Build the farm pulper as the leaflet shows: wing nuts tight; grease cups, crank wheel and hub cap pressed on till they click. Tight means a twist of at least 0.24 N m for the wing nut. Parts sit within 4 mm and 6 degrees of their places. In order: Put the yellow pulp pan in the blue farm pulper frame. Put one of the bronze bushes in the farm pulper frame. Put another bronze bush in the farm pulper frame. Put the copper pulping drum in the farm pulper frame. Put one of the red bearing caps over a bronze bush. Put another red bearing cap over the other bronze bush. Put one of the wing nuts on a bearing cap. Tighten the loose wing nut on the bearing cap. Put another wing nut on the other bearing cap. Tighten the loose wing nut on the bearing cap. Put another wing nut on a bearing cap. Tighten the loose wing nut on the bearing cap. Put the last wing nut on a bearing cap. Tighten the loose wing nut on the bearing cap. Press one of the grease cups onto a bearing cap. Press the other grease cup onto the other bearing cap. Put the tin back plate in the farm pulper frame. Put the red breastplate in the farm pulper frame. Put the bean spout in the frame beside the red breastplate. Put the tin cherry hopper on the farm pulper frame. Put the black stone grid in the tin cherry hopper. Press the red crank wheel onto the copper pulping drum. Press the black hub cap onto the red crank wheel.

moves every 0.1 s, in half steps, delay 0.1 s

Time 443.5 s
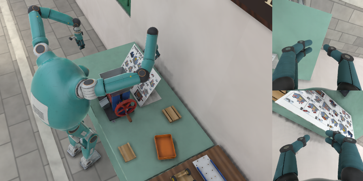C551 R539809581505599511412500548042t500470646i512529647m488529647e520781508 L395853654500600500438500578030t500524645i512478646m488477646e329763638

B508503512
B509503513
B510503513
B510503513
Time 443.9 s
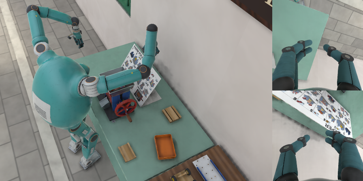C551 R538809589505599511411500545042t500470646i512529647m488529647e521781516 L392853657500600500435500576030t500524645i512478646m488477646e326763639

B510503513
B510504513
B510504513
B510503514
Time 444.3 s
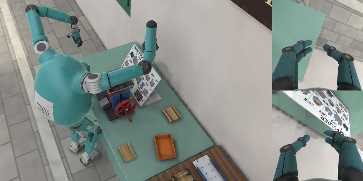C551 R538809599505599511409500541042t500470646i512529647m488529647e523781526 L388853661500600500432500573030t500524645i512478646m488477646e324763641

B511503514
B510503513
B510503513
B509503513
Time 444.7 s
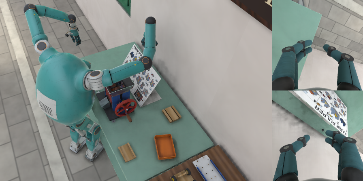C551 R536809610504599511407500537042t500470646i512529647m488529647e525781535 L385853665500600500429500570030t500524645i512478646m488477646e321763643

B509504512
B509503511
B508503510
B507502510
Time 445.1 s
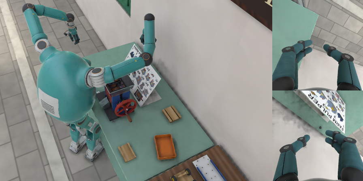C551 R534809619504599511406500534042t500470646i512529647m488529647e526781544 L381853669500600500426500568030t500524645i512478646m488477646e318763644

B507502509
B506502508
B505502507
B505502506
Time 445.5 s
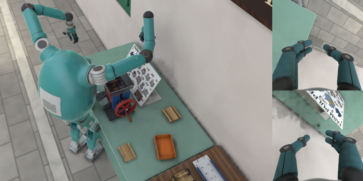C551 R533809625504599511405500531042t500470646i512529647m488529647e526781551 L378853671500600500425500566030t500524645i512478646m488477646e316763645

B504501505
B503501504
hold
B501500501
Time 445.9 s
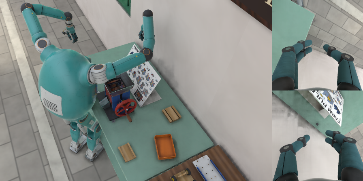C551 R532809629503599511405500530042t500470646i512529647m488529647e527781554 L376853673500600500424500565030t500524645i512478646m488477646e315763645

hold
hold
hold
hold
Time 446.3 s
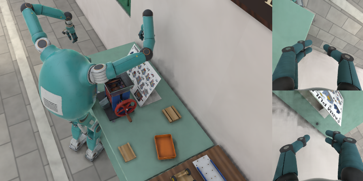C551 R532809630503599511404500530042t500470646i512529647m488529647e527781555 L376853673500600500423500564030t500524645i512478646m488477646e315763645

hold
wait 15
Re501482494
Re499466487
Re497458483
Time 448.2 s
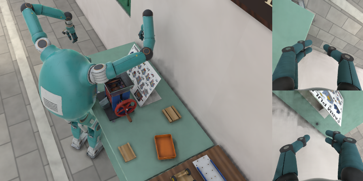C551 R532809630503599511404500530042t500470646i512529647m488529647e527780554 L376853673500600500423500564030t500524645i512478646m488477646e314763645

Re496458485
Re495460487
Re493464490
Re490458489
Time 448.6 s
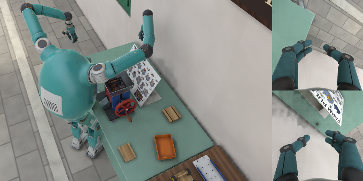C551 R532810630503599511404500530042t500470646i512529647m488529647e526772551 L376853673500600499423500564030t500524645i512478646m488477646e315763645

Re487458490
Re487462494
Re485460495
Re483462499
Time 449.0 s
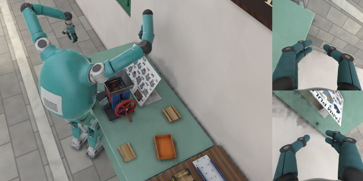C551 R532809630503599511405500530042t500470646i512529647m488529647e523763550 L376853673500600500423500564030t500524645i512478646m488477646e314763645

Re481462498
Re480464500
Re481468503
Re477464503
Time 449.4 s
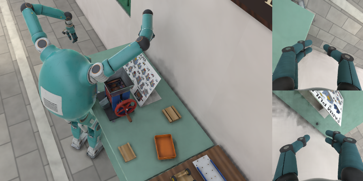C551 R532809630503599511404500530042t500470646i512529647m488529647e519755549 L376853673500600500423500564030t500524645i512478646m488477646e315762645

Re475464502
Re474466504
Re473466507
Re471468511
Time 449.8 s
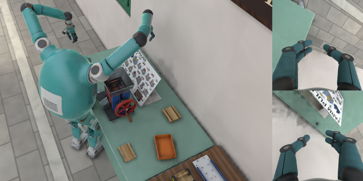C551 R532809630503599511405500530042t500470646i512529647m488529647e514747550 L376853673500600500423500564030t500524645i512478646m488477646e315762645

Re470470513
Re468470512
Re474478515
Le497506503
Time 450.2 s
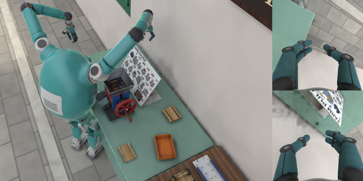C551 R532809630503599511404500530042t500470646i512529647m488529647e508741552 L376853673500600500423500564030t500524645i512478646m488477646e315762645

hold
hold
hold
R500498504
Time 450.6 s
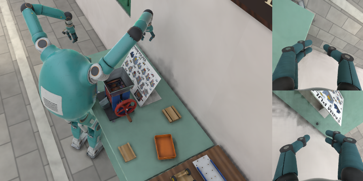C551 R532809630503599512405500530042t500470646i512529647m488529647e506740553 L376852673500600500424500564030t500524645i512478646m488477646e314763645

R508486536500496500500e500522533
R516470566501494498500e501548562 Le500500500
R527468567e502562573
R535468555500498500500e492566576
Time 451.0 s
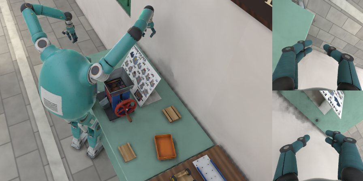C551 R534805639504599512404500527042t500470646i512529647m488529647e506745560 L376853673500600500423500564030t500524645i512478646m488477646e314763645

R533494539e489564568
R524516529e494556548
R512548516
R502576505
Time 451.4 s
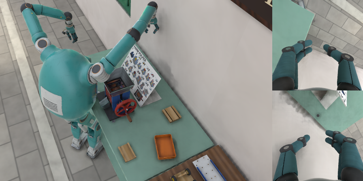C551 R540805647503599512404500526042t500470646i512529647m488529647e505758573 L376853673500600500424500564030t500524645i512478646m488477646e314763645

R499594502
R501596503
R501596503
R499594502e515528500
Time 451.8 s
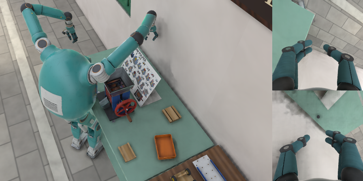C551 R540825647503599511404500527042t500470646i512529647m488529647e510764571 L376853673500600500423500564030t500524645i512478646m488477646e314763645

R499594502e509530504
R503592503e509538509
R504594502e509544509
R504596502e507546510
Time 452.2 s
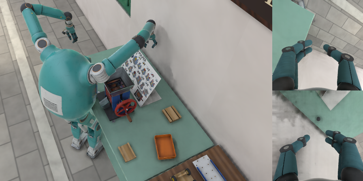C551 R541845648503599511404500526042t500470646i512529647m488529647e513771572 L376853673500600500423500564030t500524645i512478646m488477646e314763645

R502588501e504544511
R499594497e503550512
R500588500e500552511
R502588501e496556514
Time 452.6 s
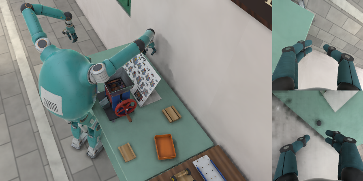C551 R541865648503599511404500526042t500470646i512529647m488529647e514781574 L376853673500600500423500564030t500524645i512478646m488477646e314763645

R502574501e494550513
R503556499e496538509
R502528501
hold
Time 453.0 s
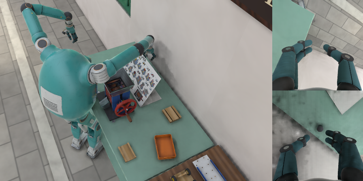C551 R541879648503599512404500527042t500470646i512529647m488529647e513792577 L376853673500600500423500564030t500524645i512478646m488477646e314763645

R500500500
hold
R500502500
R493520506
R482540512
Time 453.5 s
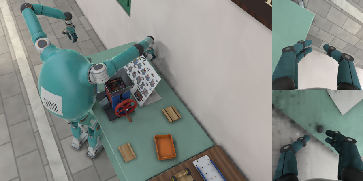C551 R541880648503599512404500527042t500470646i512529647m488529647e513793577 L376853673500600500423500564030t500524645i512478646m488477646e314763645

R482542510
R493530506
R501524498
R500526496
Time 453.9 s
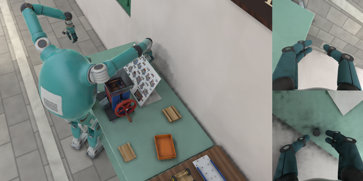C551 R539887649503599512404500527042t500470646i512529647m488529647e511799579 L376853673500600500423500564030t500524645i512478646m488477646e314763645

R501518498
hold
hold
hold
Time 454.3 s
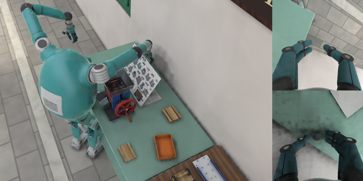C551 R539891649503599512404500526042t500470646i512529647m488529647e510802580 L376853673500600500423500564030t500524645i512478646m488477646e314763645

Rt500503500i500498500m500497500
Rt500506500i500495500m500494500
hold
Rt500506500i500495500m500494500
Rt500506500i500495500m500494500
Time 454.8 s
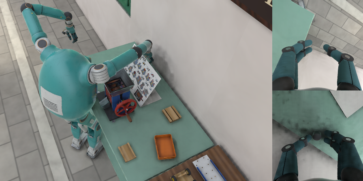C551 R539891649503599512404500526032t500475646i512525647m488524647e510802580 L376853673500600500423500564030t500524645i512478646m488477646e314763645

Rt500506500i500495500m500494500
Rt500506500i500495500m500494500
Rt500506500i500495500m500494500
Rt500506500i500495500m500494500
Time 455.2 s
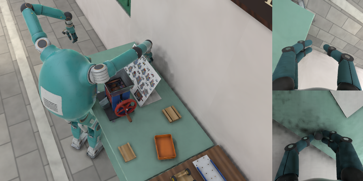C551 R539891649503599512404500526019t500482646i512520647m488517647e510802580 L376853673500600500423500564030t500524645i512478646m488477646e314763645

Rt500501500i500499500m500494500
Rt500505498i500497499m500497499
Rt500510496i500493498m500494497
Rt500512495i500492497m500493496
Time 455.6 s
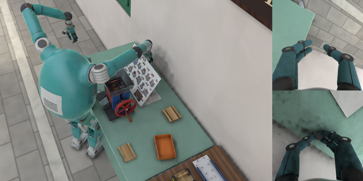C551 R539891649503599512404500526016t500483646i512518647m488515647e510802580 L376853673500600500423500564030t500524645i512478646m488477646e314763645

Rt500510496
Rt500510496i500492497m500492497
hold
R500498500i500491497
R500488500
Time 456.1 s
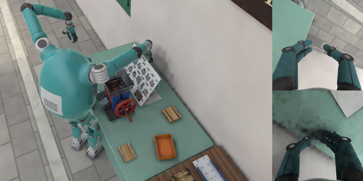C551 R539891649503599512404500526014t500485645i512518646m488514646e510802580 L376853673500600500423500564030t500524645i512478646m488477646e314763645

R500474500t500511496
R497466501
R497468501m500492497
R499480502i500490497m500491497
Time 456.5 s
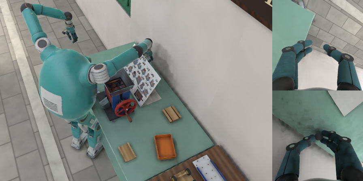C551 R539886649503599512404500527014t500485645i512518646m488514646e511798579 L376853673500600500423500564030t500524645i512478646m488477646e314763645

R500492500t500512495
hold
hold
hold
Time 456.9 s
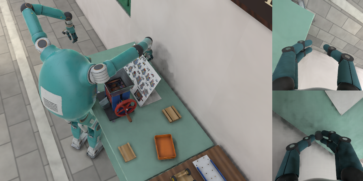C551 R538884649503599512404500526014t500485645i512518647m488514646e512796578 L376853673500600500423500564030t500524645i512478646m488477646e314763645

Ri500489497
Rt500513495i500489496m500490497
R497502501
hold
hold
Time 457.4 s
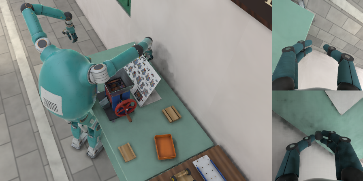C551 R538884649503599512404500527014t500485645i512518647m488514647e512796578 L376853673500600500423500564030t500524645i512478646m488477646e314763645

hold
R497462497e505460494
R493422492e512426483
R489388484e517404468
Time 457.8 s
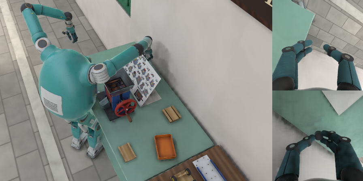C551 R538878649503599512404500526014t500485645i512518646m488514647e512793578 L376853673500600500423500564030t500524645i512478646m488477646e314763645

R485386474e515406461
R485378474e511406457
R483380475498502504500e505420459
R484386477501512513500e508440458
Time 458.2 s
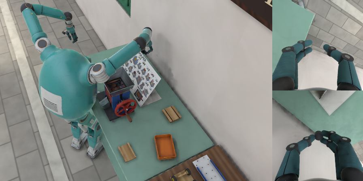C551 R535853644504599512404500527014t500485645i512518646m488514647e515772570 L376853673500600500423500564030t500524645i512478646m488477646e314763645

R487396479505524524500e513460456
R490418478504532535500e522488455
R492428479505536542500e526500457
R492444474502538545500
